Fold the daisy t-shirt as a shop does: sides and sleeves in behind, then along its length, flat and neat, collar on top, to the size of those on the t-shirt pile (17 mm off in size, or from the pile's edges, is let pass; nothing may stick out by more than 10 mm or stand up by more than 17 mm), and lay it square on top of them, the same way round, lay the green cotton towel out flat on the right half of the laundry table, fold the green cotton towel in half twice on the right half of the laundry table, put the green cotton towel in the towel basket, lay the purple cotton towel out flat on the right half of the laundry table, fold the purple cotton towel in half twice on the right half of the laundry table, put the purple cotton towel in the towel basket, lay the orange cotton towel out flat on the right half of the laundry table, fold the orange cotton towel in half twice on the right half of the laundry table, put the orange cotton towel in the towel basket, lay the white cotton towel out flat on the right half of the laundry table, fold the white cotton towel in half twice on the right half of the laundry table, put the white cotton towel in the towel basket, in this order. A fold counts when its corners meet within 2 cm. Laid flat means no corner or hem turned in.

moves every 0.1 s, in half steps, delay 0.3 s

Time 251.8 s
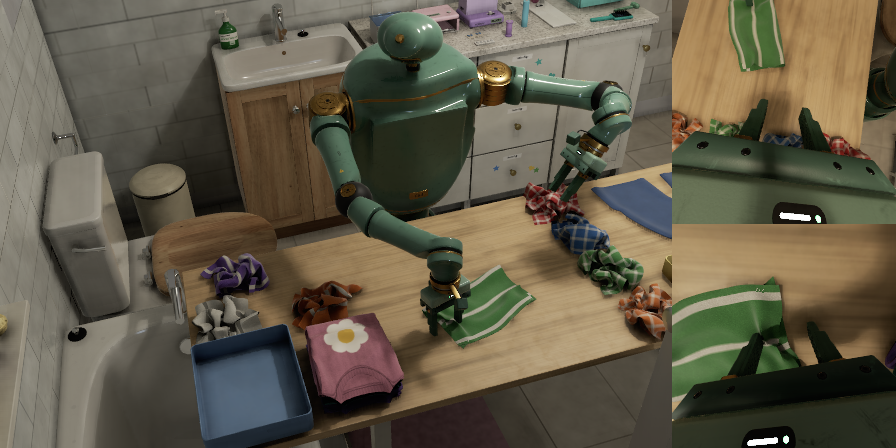C537 R541805539503600496414501450062e491748596 L619760604446582479475508597045e670737682

R492486494501500498500
R499478498
R507474504501498496500
R522482512
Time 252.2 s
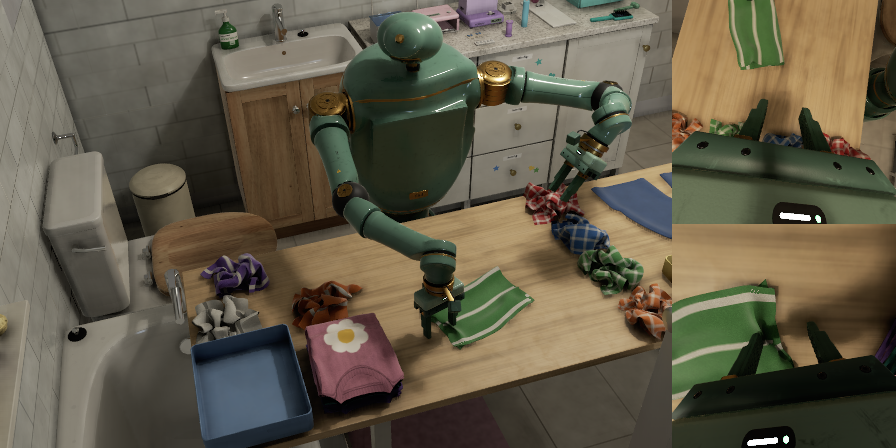C537 R538804538503600496414501450062e490748596 L619760604446582479475508597045e670737682

R532492518502500499500
R538496523
R538496523
R523498516
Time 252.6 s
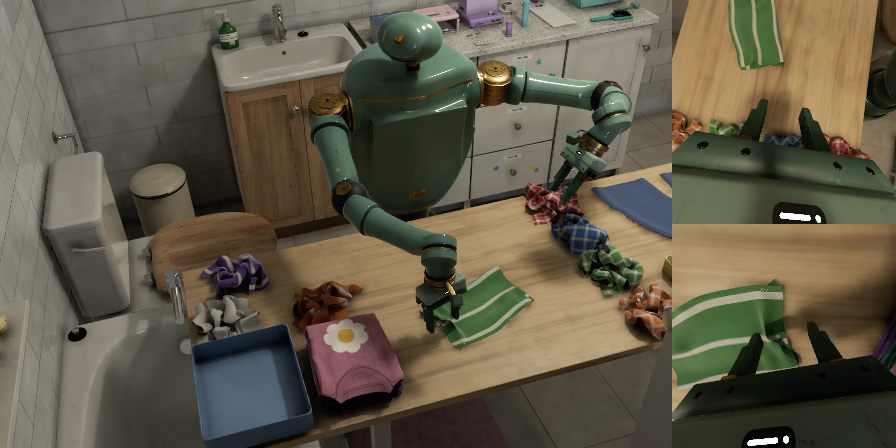C537 R541800539506600497414503449062e490746595 L619760604446582479475508597045e670736682

hold
hold
hold
R496506499
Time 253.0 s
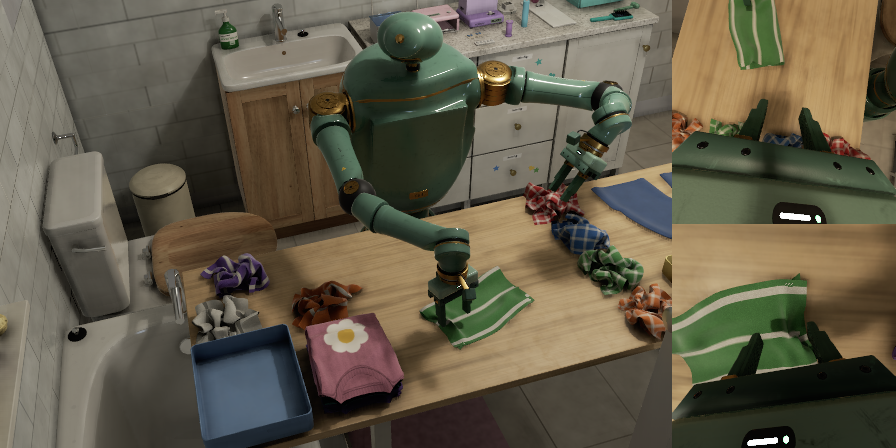C537 R547799542505600497414503449062e494746596 L619760604446582479475508597045e670736682

R492512500
R490518501
R490518501
R494516502
R498514501
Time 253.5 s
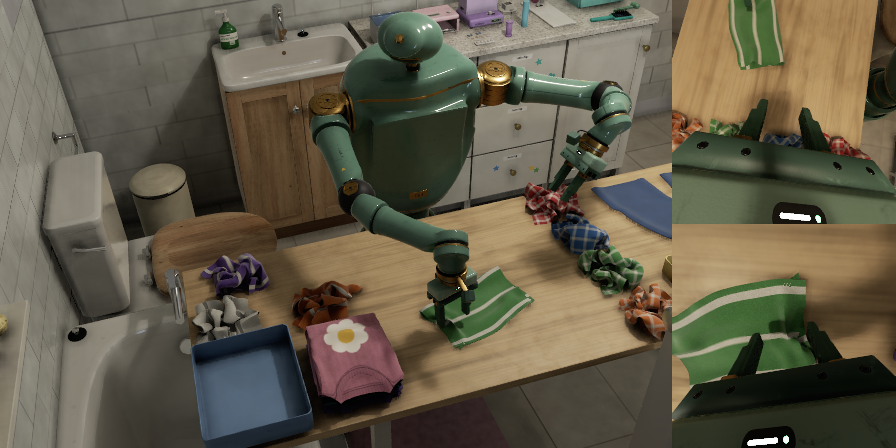C537 R546801542505600498414503449062e493747596 L619760604446582479475508597045e670736682

R500512500
R500510500
R501510502
R499508502e496498499
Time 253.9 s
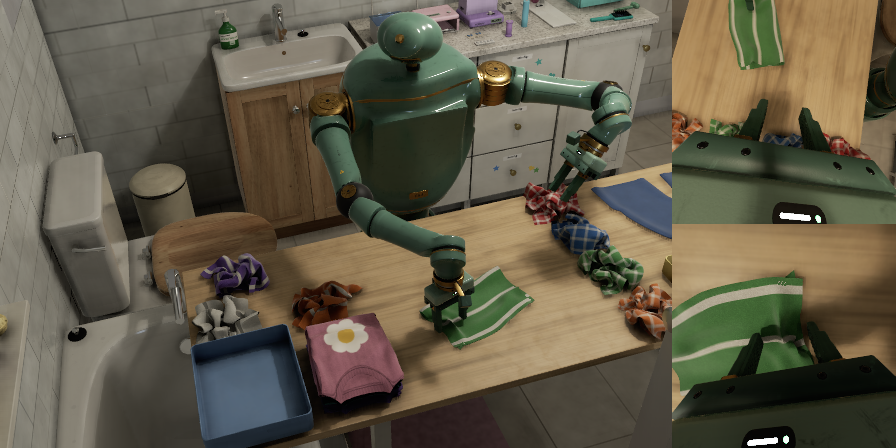C537 R545805542506600498414504449062e492749596 L619760604446582479475508597045e670737682

R498504501
hold
hold
R501502502499500498496
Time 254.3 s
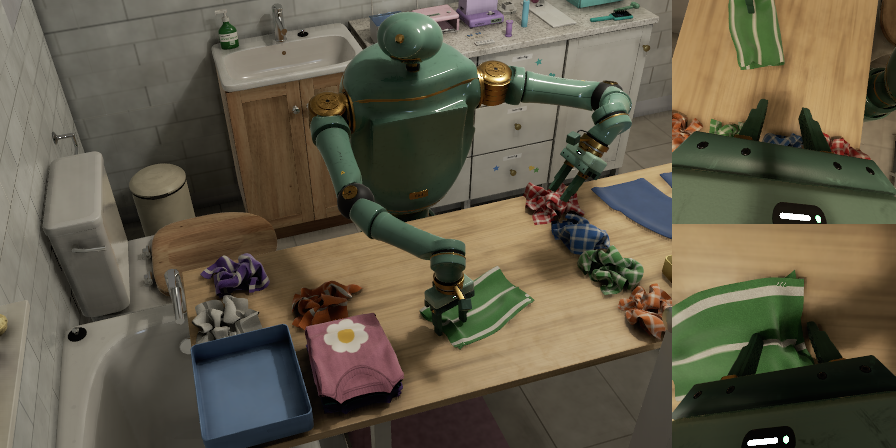C537 R545807542505600497414503449062e493749597 L619760604446582479475508597045e670736682

R503502503
R505504505501500498496
R508504506
R508504508502500499496
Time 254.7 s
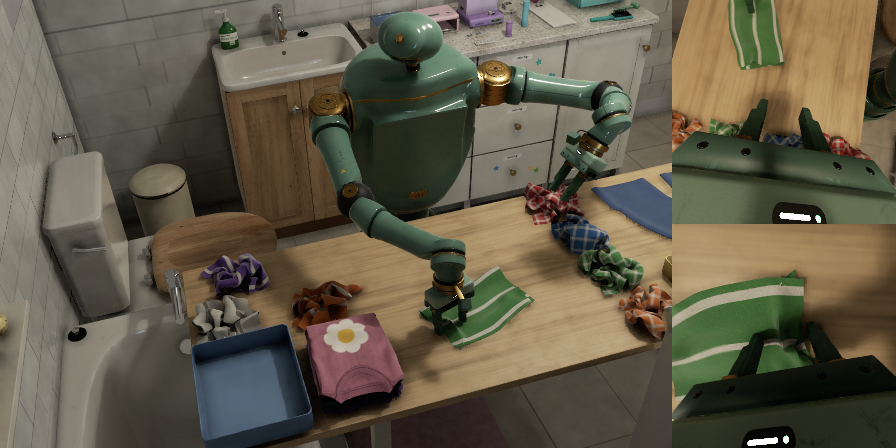C537 R545807542506600497414503449058e492749596 L619760604446582479475508597045e670737682

R511504509501500498500
R511502509501500498496
R510502507
R508502506501500498496
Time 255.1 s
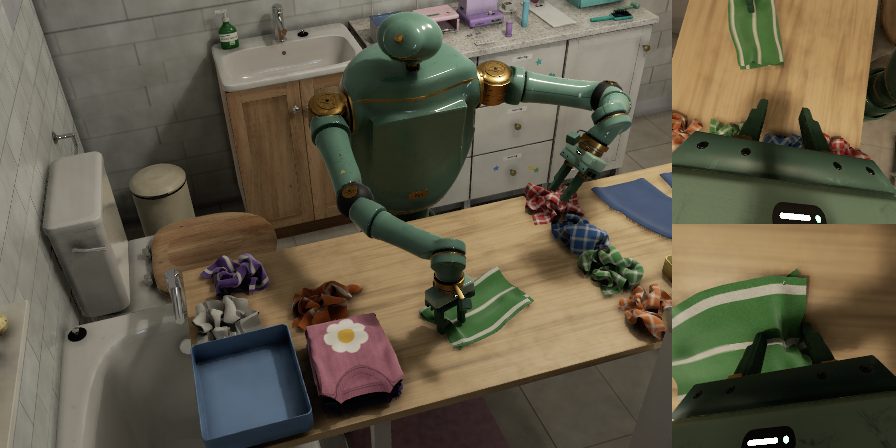C537 R546807543506600497414503449051e493749597 L619760604446582479475508597045e670737682

hold
R503502503501500498496
hold
R501502502501500498496
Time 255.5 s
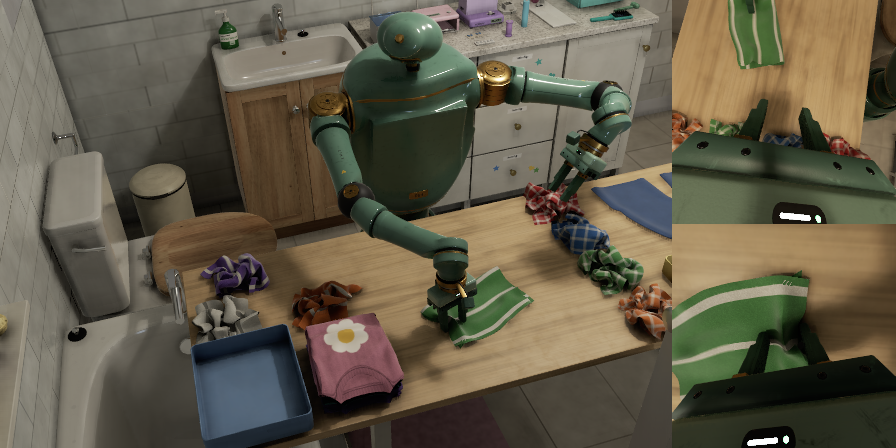C537 R547807544506600497414504449044e493749597 L619760604446582479475508597045e670737682

hold
R503502503500500500495
R503502503502500499500
R505502505501500498495
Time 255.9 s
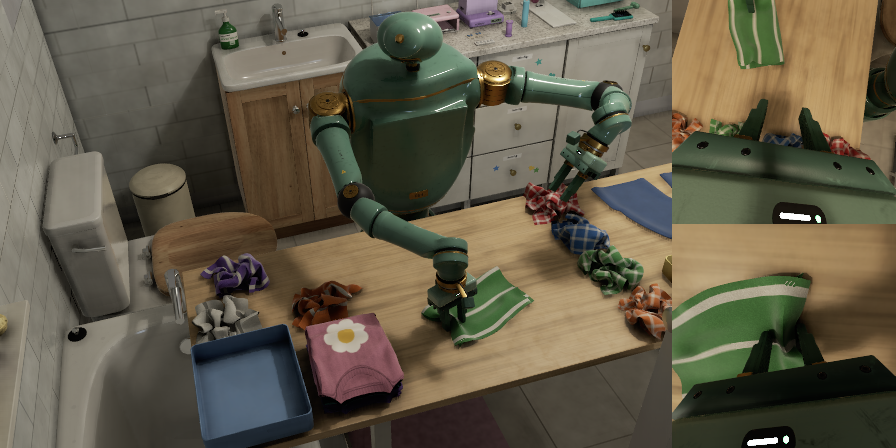C537 R547807544507600498414505449036e493749597 L619760604446582479475508597045e670737682

R508502506501500496500
R508502506501500496495
R508502506
R508502506501500498495
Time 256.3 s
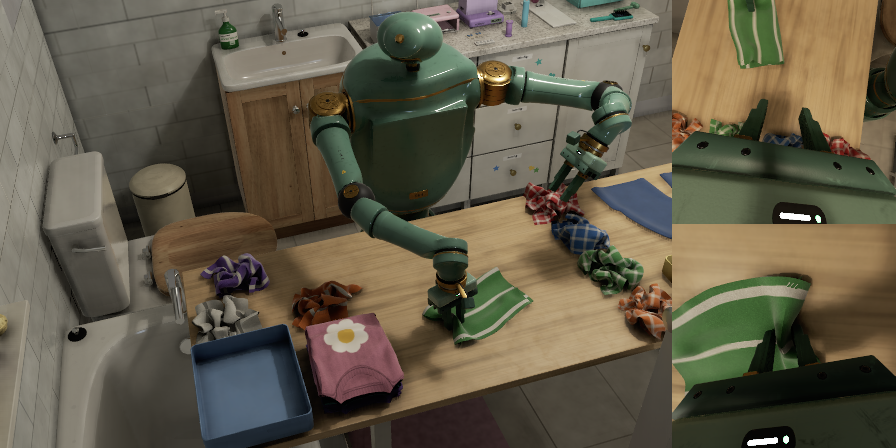C537 R548807544508600498414506449027e493749597 L619760604446582479475508597045e670736682

R510502507503500497500
R510502506501500498495
R510502507501500498500
R506502507501500498496
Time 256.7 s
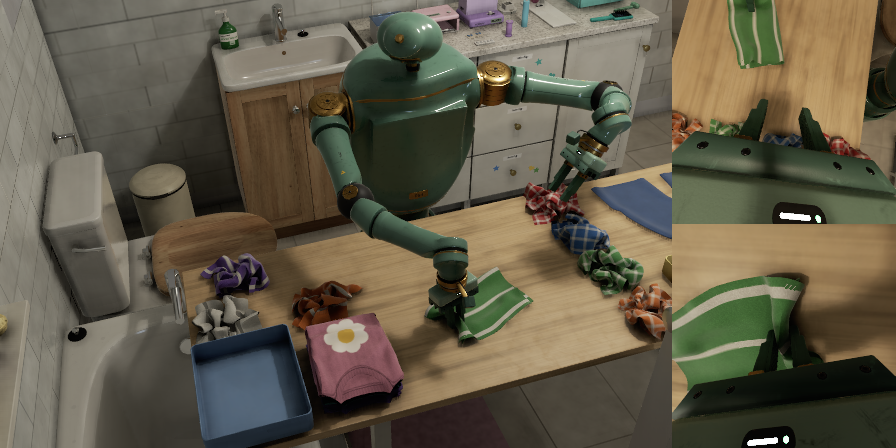C537 R549807545509600499414507449017e493750597 L619760604446582479475508597045e670737682

R505500505
R502502501500500500496
R502502501500500500500
R500500500500500500497
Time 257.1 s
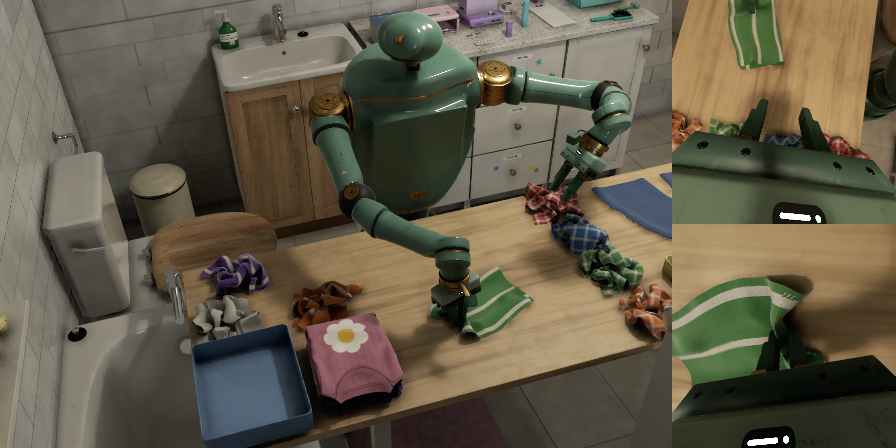C537 R551807546511599500414509449013e494750597 L619760604446582479475508597045e670737682

hold
hold
hold
R498500501500500500497
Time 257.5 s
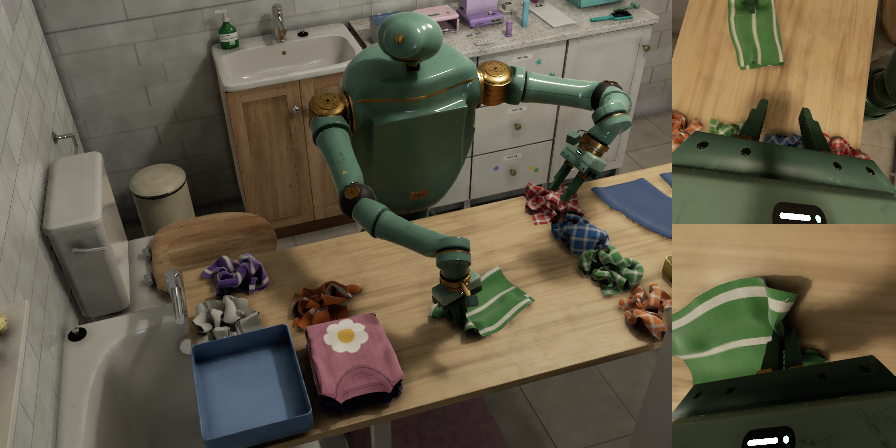C537 R551807546511599500414510449004e494750597 L619760604446582479475508597045e670736682

hold
R498496501
R501490502500500500504
R504482505498500501500
R506474507
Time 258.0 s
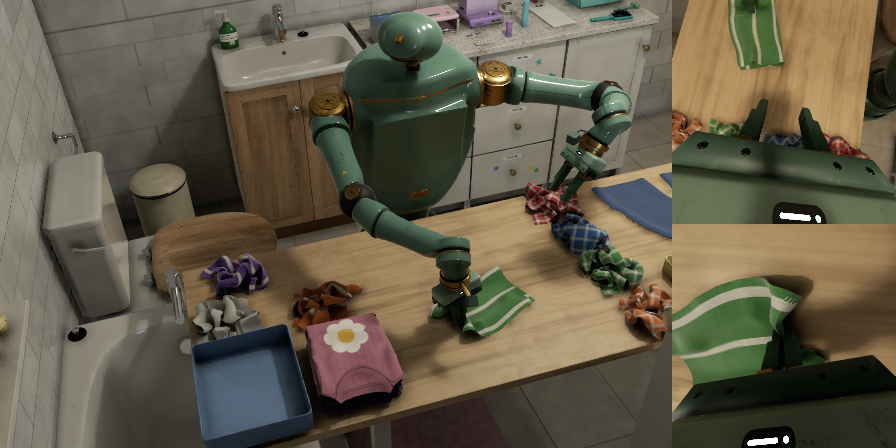C537 R551807546511599501414510449004e494750597 L619760604446582479475508597045e670737682

R509470510499500502500
R511468511499500502500
R516470512497500503500
R516470514495500504500
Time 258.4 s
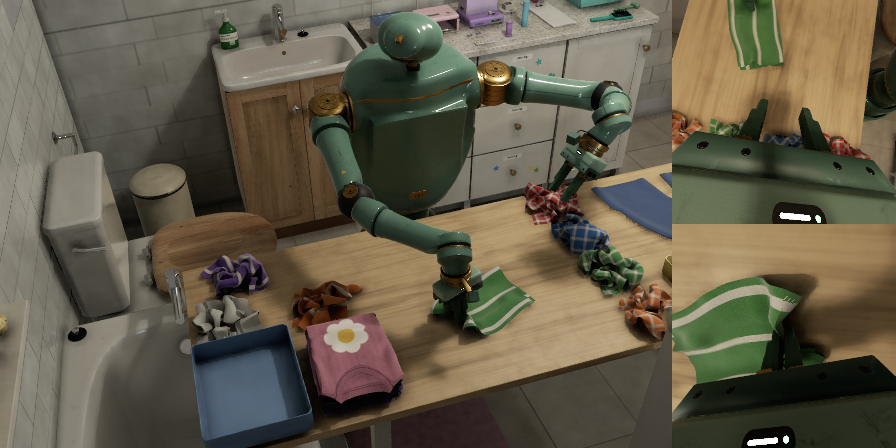C537 R552804547511599500414509449004e493749597 L619760604446582479475508597045e670737682

R519470515495500505500
R519470515495500505500
R521472517495500505500
R522476519495500505500
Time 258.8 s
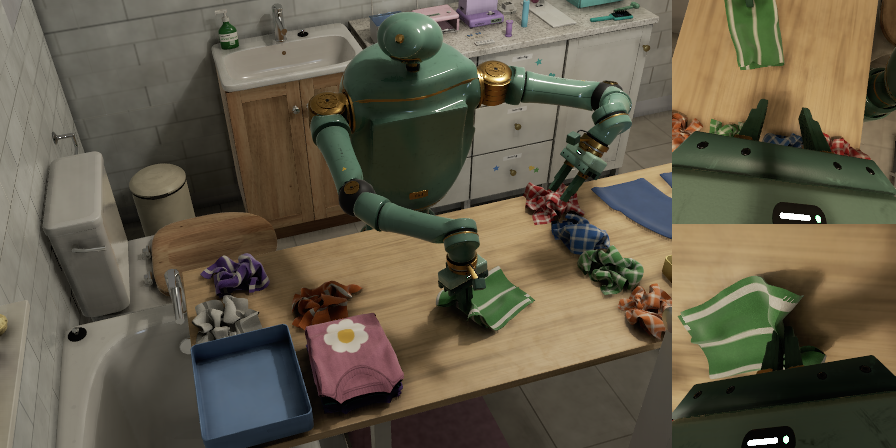C537 R555797549509600497414506449004e494746596 L619760604446582479475508597045e670736682

R525480522494502508500
R523484523492502508500
R525490522493500506500
R525502522493500506500
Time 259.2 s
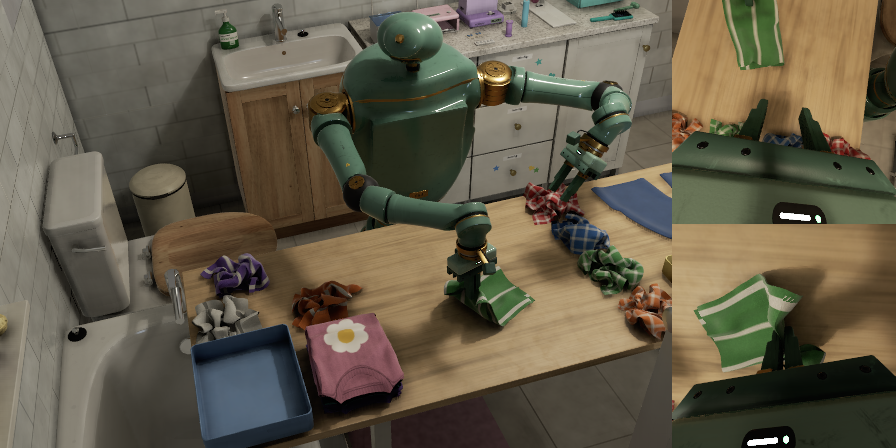C537 R560792553504600494414501449004e497743596 L619760604446582479475508597045e670736682

R525510524494500508500
R523516523494502508500
R520518519493502506500
R519520517495500504500
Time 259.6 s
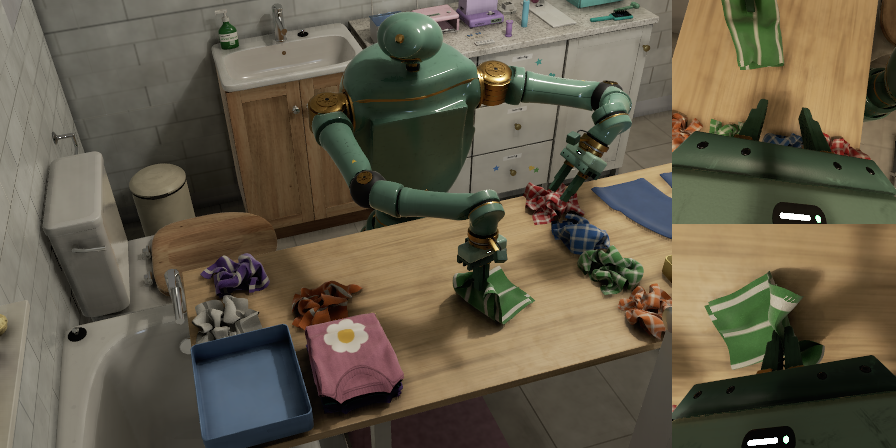C537 R565790557499599489414493450004e502741597 L619760604446582479475508597045e670736682

R519520515496500501500
R516522514496500501500
R513518511496500501500
R509514510496500501500
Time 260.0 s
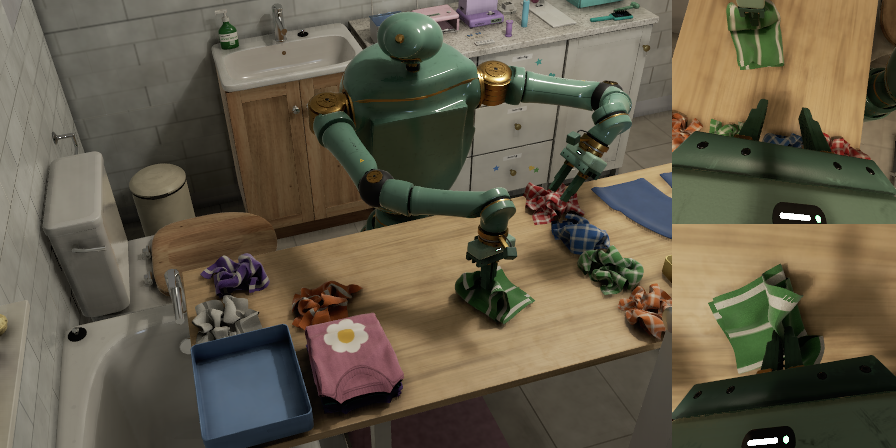C537 R570794561494599484414487451004e507742600 L619760604446582479475508597045e670736682

R504508505
hold
hold
R501498502
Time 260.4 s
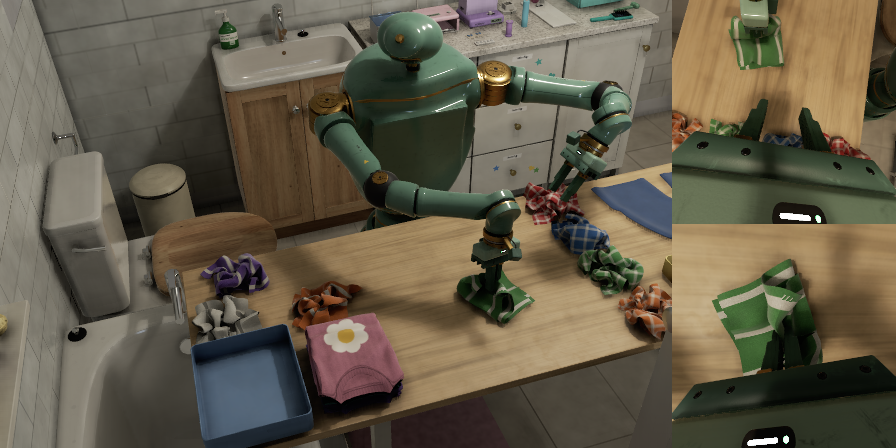C537 R573798564493598482414485452004e510744601 L619760604446582479475508597045e670736682

hold
R498492499500502500500
R495486495502504499500
R489478491504506499500
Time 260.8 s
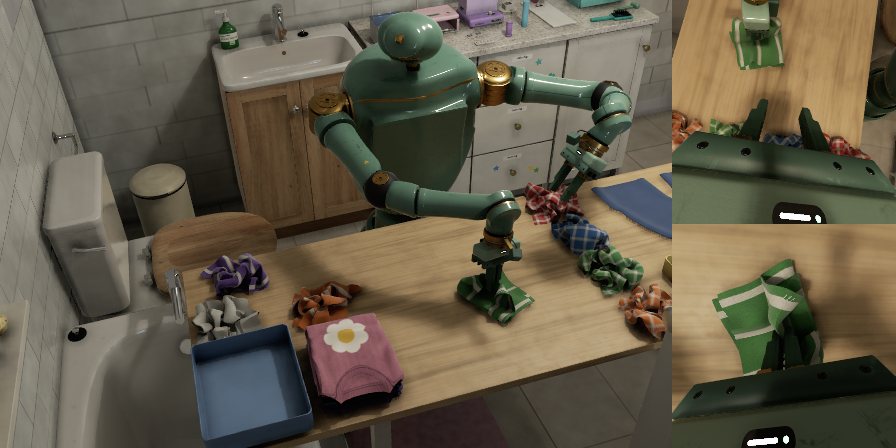C537 R573799564493598482414485452004e510745601 L619760604446582479475508597045e670736682

R486474487504506499500
R485470483504508499500
R484470480503508497500
R480472481505508496500
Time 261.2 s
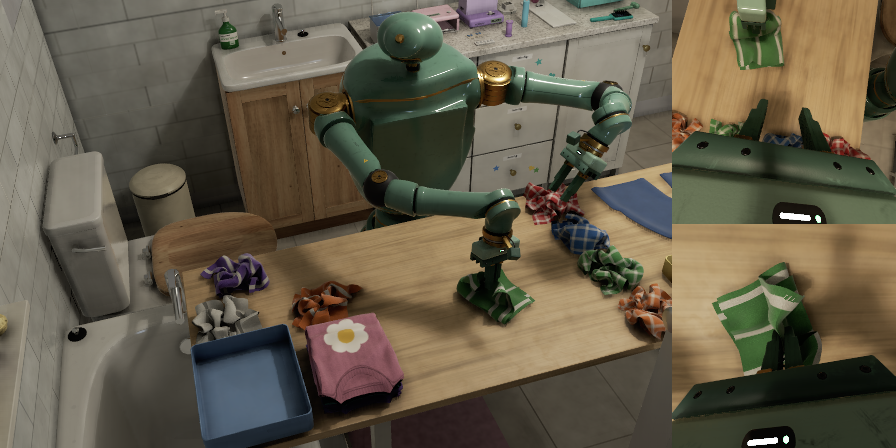C537 R572795562493598484412487454004e509743601 L619760604446582479475508597045e670737682

R478472479505508495500
R478474479505508495500
R477480477505510495500
R477490477503510495500
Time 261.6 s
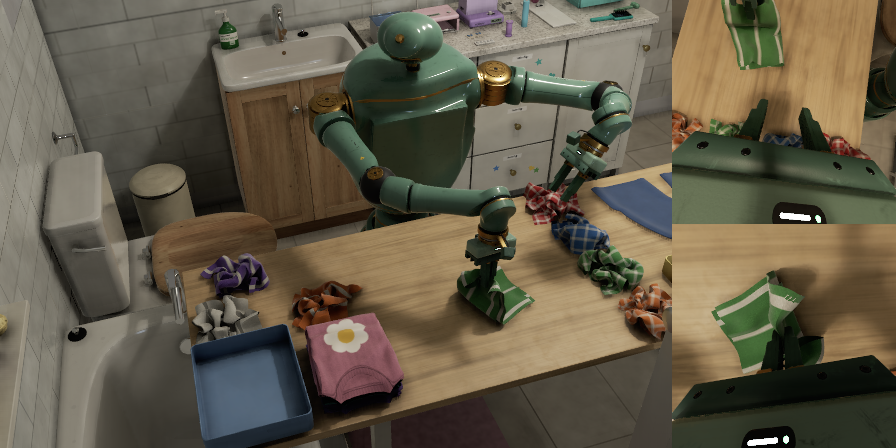C537 R568789558495599487409490459004e507740599 L619760604446582479475508597045e670737682

R478500479501510496500
R479508483499510498500
R484514486500510500500
R497514497499508502500
